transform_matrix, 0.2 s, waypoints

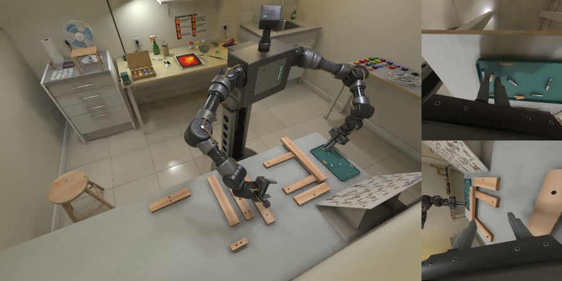R 558 -334 124, 14 81 -57, 24 -59 -77, 68. L 514 247 32, -15 -34 -93, 92 -39 0, 11. Base. Camera 799 -828 975, -58 36 -73, 55 84 -2
right matrix: 0.959 0.245 0.141 0.558 0.032 -0.588 0.808 -0.334 0.281 -0.771 -0.572 0.124; gripper: 0.068
left matrix: 0.356 0.923 -0.147 0.514 0.857 -0.385 -0.343 0.247 -0.373 -0.004 -0.928 0.032; gripper: 0.011
base: 0.000 0.000 0.000

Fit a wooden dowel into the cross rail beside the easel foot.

right matrix: 0.959 0.245 0.141 0.558 0.031 -0.588 0.808 -0.334 0.281 -0.771 -0.572 0.124
left matrix: 0.356 0.923 -0.147 0.513 0.857 -0.385 -0.342 0.245 -0.372 -0.004 -0.928 0.025
